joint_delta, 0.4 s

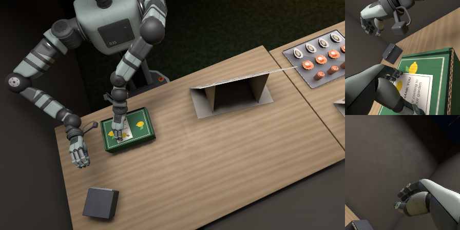R joints 84 64 63 104 -47 29 -107, 634 -294 974, 88 8 -47, 47 5 88, 13, tips 13 34 104, 18 60 105, 4 60 105, -11 61 102. L joints 117 -11 54 88 33 9 -21, 503 -151 869, 4 -4 -100, -82 58 -6, 81, tips 14 11 103, 18 -88 105, 3 -91 105, -11 -91 102. Torso joints 669. Base. Camera 863 42 1732, -36 7 -93, 35 93 -6

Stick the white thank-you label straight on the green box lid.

R500500500499500500501501t501499500i500500500m500500500 L498507495503486498483500t498497500i500498500m501503500 B500500500
